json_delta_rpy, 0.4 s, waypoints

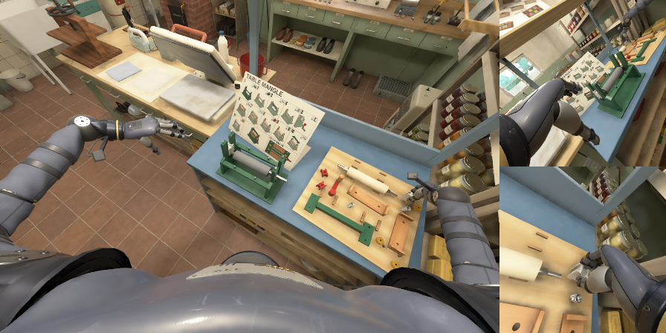R 431 -642 53, 0 0 -100, 69 -72 0, 19, tips 15 38 124, 23 72 128, 3 71 129, -13 87 121, -31 111 98. L 499 308 251, 18 -40 -90, -38 82 -44, 96, tips 15 12 123, 21 -106 124, 4 -106 125, -13 -107 122, -28 -104 102. Base. Camera 119 4 746, 52 3 -85, 6 -100 0

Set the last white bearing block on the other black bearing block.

{"right": {"position": {"x": -0.4, "y": -0.1, "z": 29.7}, "rotation": {"roll": 0.0, "pitch": 0.4, "yaw": 0.2}, "grip": 0.04, "thumb": {"thumb_x": 0.0, "thumb_y": 9.7, "thumb_z": -3.0}, "index": {"index_x": -0.1, "index_y": -4.4, "index_z": -0.5}, "middle": {"middle_x": 0.4, "middle_y": -5.1, "middle_z": -2.0}, "ring": {"ring_x": 0.0, "ring_y": 0.3, "ring_z": -0.2}, "little": {"little_x": 0.1, "little_y": -0.4, "little_z": 0.4}}, "left": {"position": {"x": 0.3, "y": -0.1, "z": 0.7}}, "base": {"forward": 0.0, "left": -0.1, "turn_left": 0.0}}
